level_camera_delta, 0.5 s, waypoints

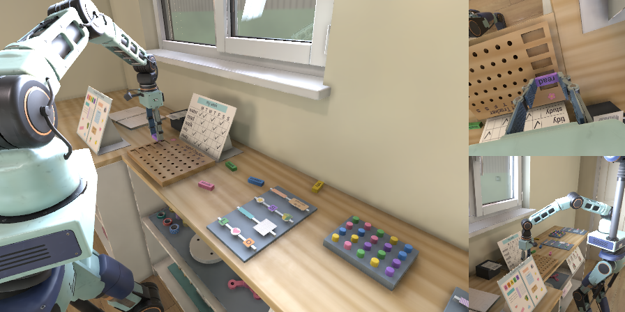R -338 444 1037, -1 100 1, -64 -1 77, 53. Base. Camera 1281, -1 48 88, 100 2 0

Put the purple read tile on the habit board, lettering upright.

R502526496500499500491 B500500500
